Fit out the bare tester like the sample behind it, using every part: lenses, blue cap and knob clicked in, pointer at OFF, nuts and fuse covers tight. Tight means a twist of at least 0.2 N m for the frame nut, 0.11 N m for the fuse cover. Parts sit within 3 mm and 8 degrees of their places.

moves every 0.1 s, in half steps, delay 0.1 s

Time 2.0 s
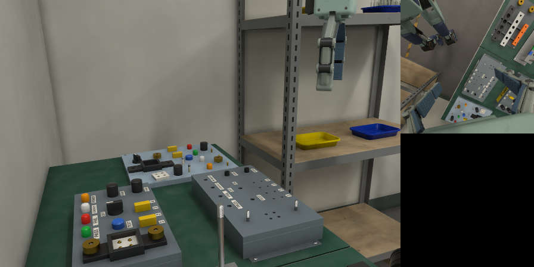C516 R561525406500600501451501413138e639416421

hold
R501500502
R499500509
R497500519
R494498533
R495498547
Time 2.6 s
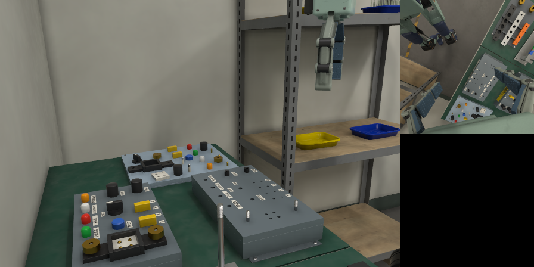C516 R561525407500600501452501413138e639416421

R495498558
R497496568e501498523
R500496580e502498527
R504496589e503498525
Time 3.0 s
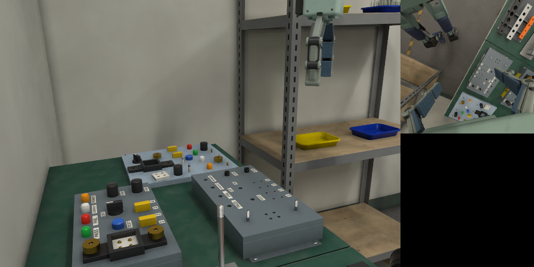C516 R560524420500600501451501413138e639415425

R508496596500500500500e505498524
R514496600e508498525
R521496606e510498524
R528494607e512498523
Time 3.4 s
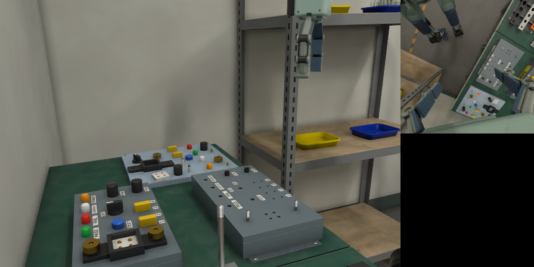C516 R562523440500600500452500413138e641415430

R535494602e513498523
R540494600e516498519
R546494598e516498517
R550496592e518498517
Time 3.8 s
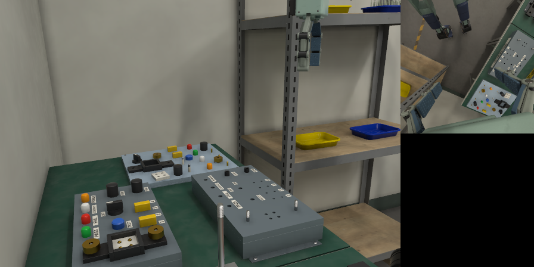C516 R569522463500600500452500412138e644415435

R551496583
R552496574
R550496566
R548496556
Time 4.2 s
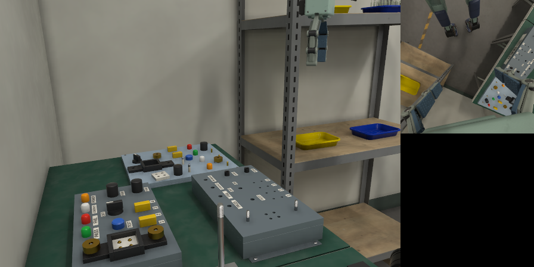C516 R581521481500600500452500413138e647414438

R542496546
R537498537
R528498527
R520498518
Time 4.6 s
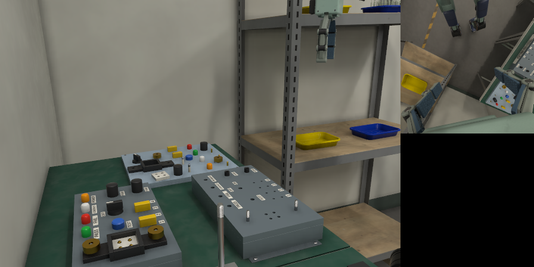C516 R590520492500600501452500413138e649414439

R511500511
hold
hold
hold
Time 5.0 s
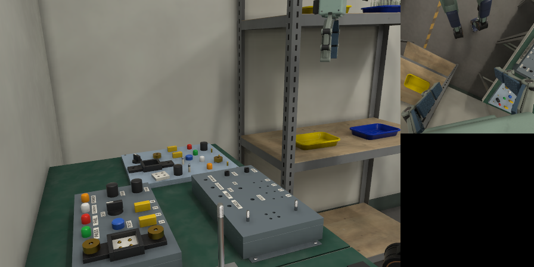C516 R593520495500600501451501413138e650414439

B500500501
B503497506
B509494516
B516489528
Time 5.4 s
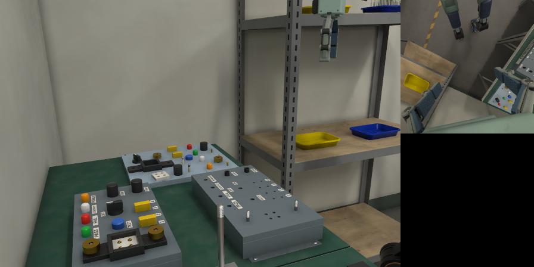C516 R592520494500600501453501412138e649414439

B521485539
B526482548
B531480556
B535477563
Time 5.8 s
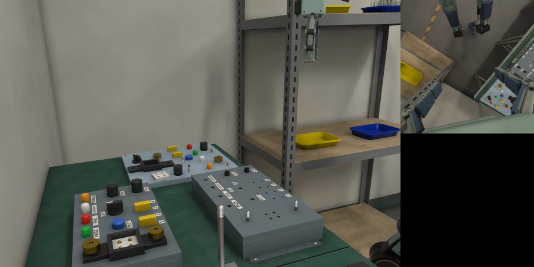C516 R578520495500600501464501407138e643414446

B539474571
B540474574
B543473578
B543473578
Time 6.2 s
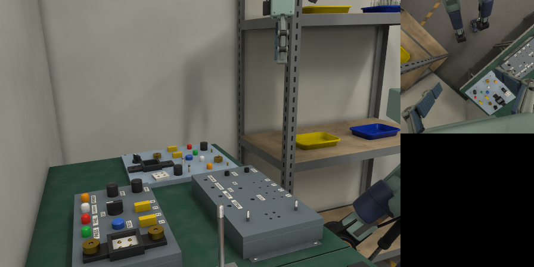C516 R554520491500600501485501401138e629414458

R500500500 B543472578
B542473576
B540474573
B537476567
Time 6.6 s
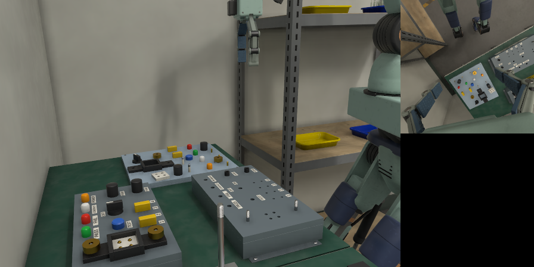C516 R530520482500600501509501400138e611414466

B533478561
B529481553
B524484545
B518488534
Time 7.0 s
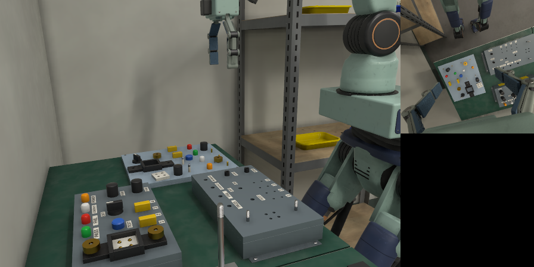C516 R514520471500600501526501403138e595414470

B512491523
B506495512
hold
hold
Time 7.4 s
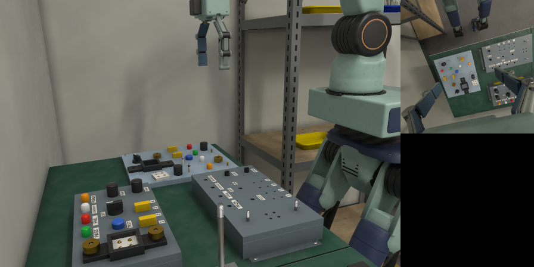C516 R509520466500600501532501405138e588414471

hold
hold
hold
hold
R500508500500494500500
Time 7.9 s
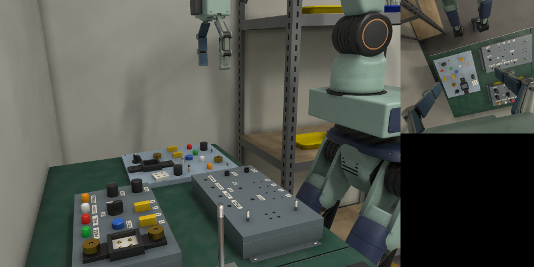C516 R509520466499600501532501405138e588414471

R500518500500486500460
R504536499500480500460
R510550498500476500460
R514566498500474500460
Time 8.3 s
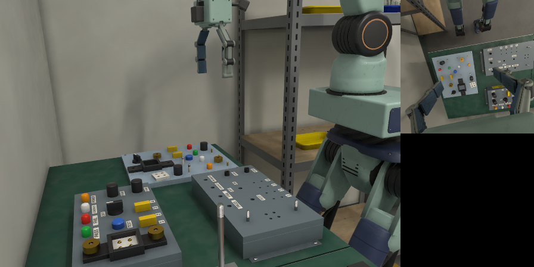C516 R510526466499600501543501410127e587414470

R517574500500472500460
R518576501500470500460
R518576501501468502460
R516578502499466503460
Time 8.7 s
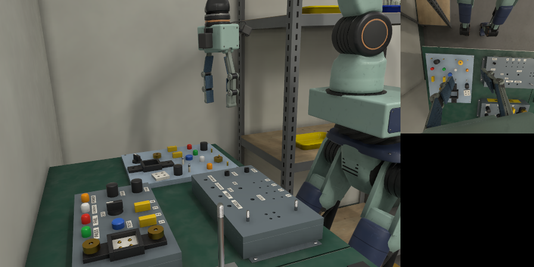C516 R514542467500600501561501421070e581416469

R515580500498466501460
R513582499500466500468
R510580498500466500500
R506572500500468500500
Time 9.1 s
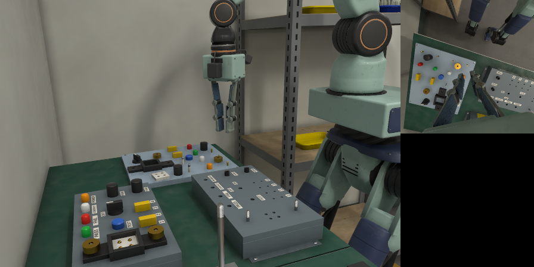C516 R517560467500600500580500440016e570419468

R503564501501468502500
R503548501501468502500
R502532499500470500500
R500522500500474500500
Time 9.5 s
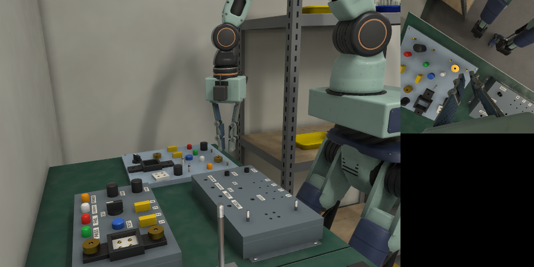C516 R517572467499600500592501461016e559425469

R499516498500476500500
R500512500498480501500
R500506500498484501500
R500502500500490500500
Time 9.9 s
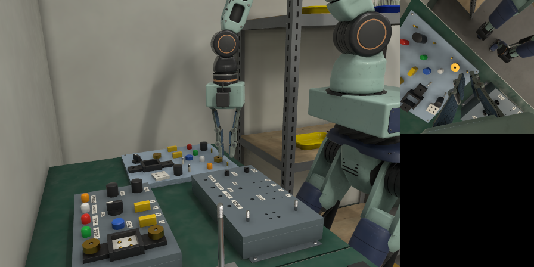C516 R517576467499600499597500477016e555427470

R500500500
hold
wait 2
R500504500
R502510499
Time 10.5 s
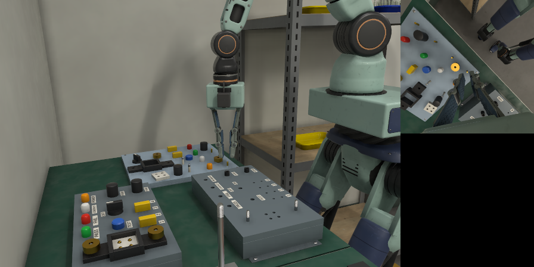C516 R517576467499600500598501480016e555427471

R502516499
R502520499
R502520499
R499518498
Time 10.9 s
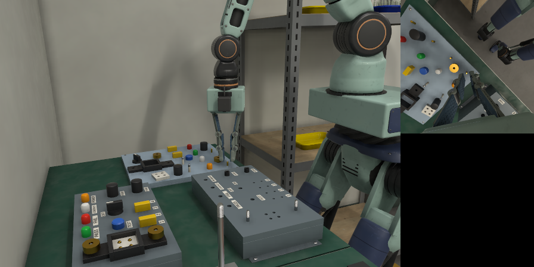C516 R518579467499600500598500480016e552429470

R499514498
R499510498
R502506499
hold
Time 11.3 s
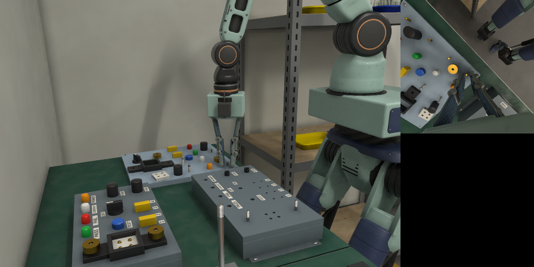C516 R518582466499600500598500480016e549431470

R500500500
hold
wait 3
R497500499500500500484
hold
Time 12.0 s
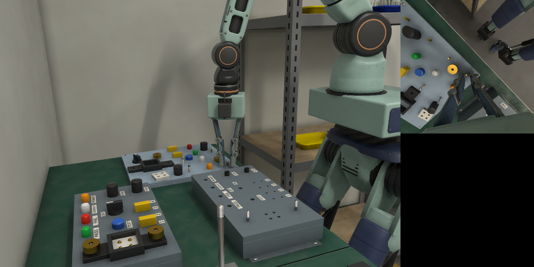C516 R518583466499600500598501480016e549431470

hold
hold
hold
hold
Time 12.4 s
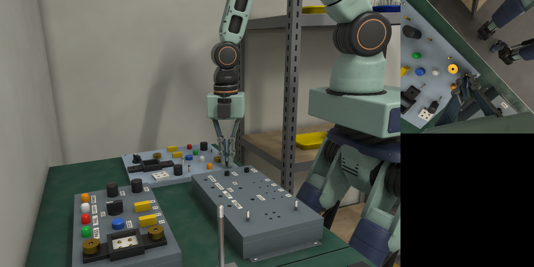C516 R517583466499600500598501480004e549431470

hold
hold
R500492500
R500482500
R501466502
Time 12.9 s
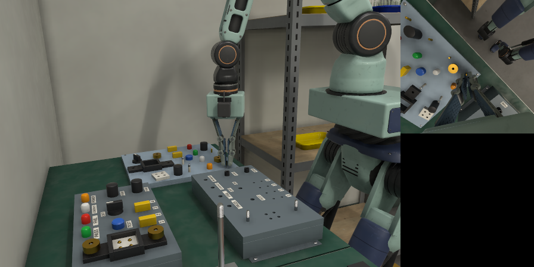C516 R517581466499600500598501480004e550431470

R502452499
R504450483
R508452460
R513460430
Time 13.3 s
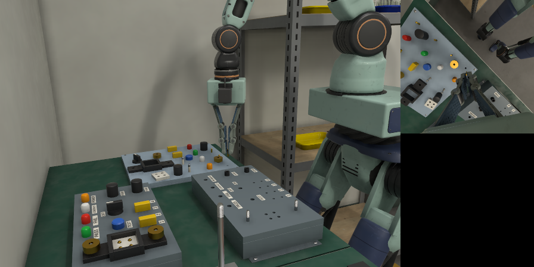C516 R518572464499600500598501480004e558425470

R518468411
R522474399500500500500
R521478397
R519484397
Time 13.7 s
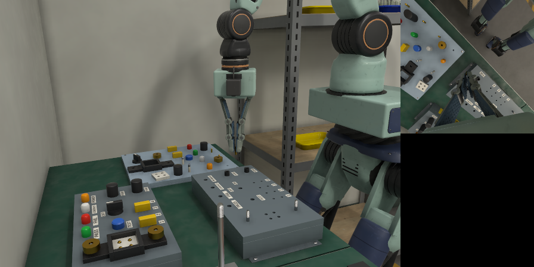C516 R522565444499600500598501480004e566421462

R520490399
R521494397
R524496393
R525500391
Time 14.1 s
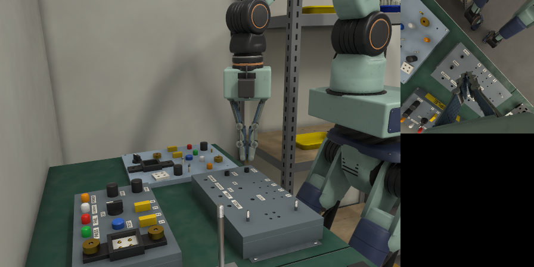C516 R526562422499600500598501480004e568422453

R524504393
R523508396
R521510397
R517516409e499526444
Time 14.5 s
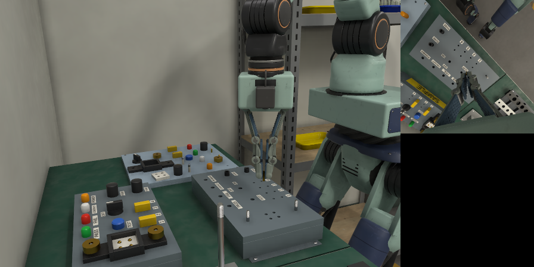C516 R532563398499600500598501480004e568426442

R514520428
R509522449
R506520467
R504518483
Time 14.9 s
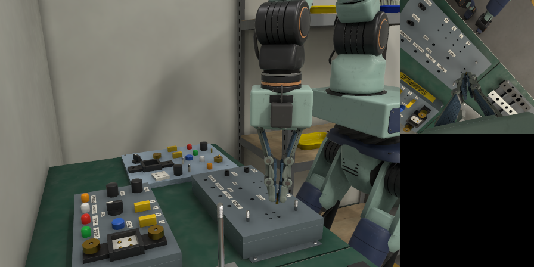C516 R534568384499600500598501480004e567431432

R501518493
R499514498
R499508498
hold
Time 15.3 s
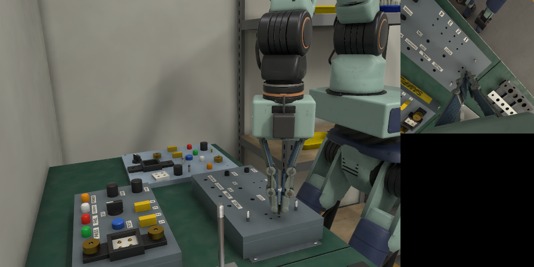C516 R535571382499600500598501480004e566434429

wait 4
R499502503
R499504503
R498506501
R500508500
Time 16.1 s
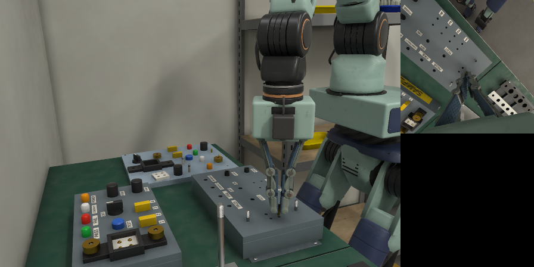C516 R534572383499600500598501480004e565434429

R502508499
R502506499
hold
hold
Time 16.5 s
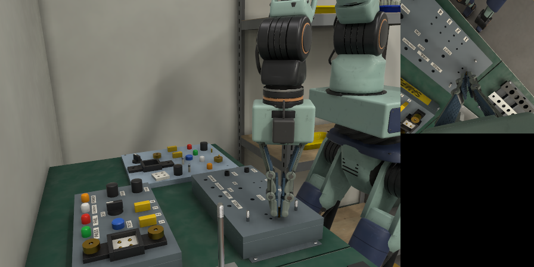C516 R535573383499600500598501480004e565435428

R500500500
hold
R500502500
R501510502
R501516502
R500512500
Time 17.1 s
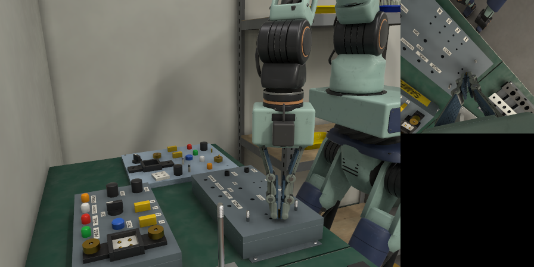C516 R535575383499600500598501480004e565435427

hold
hold
R500502500500500500514
R500502500500500500505
hold
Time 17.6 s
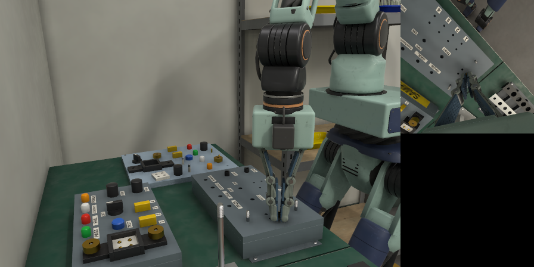C516 R535575383499600500598501480005e564436427

hold
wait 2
R500492500
R500482500
R499472503
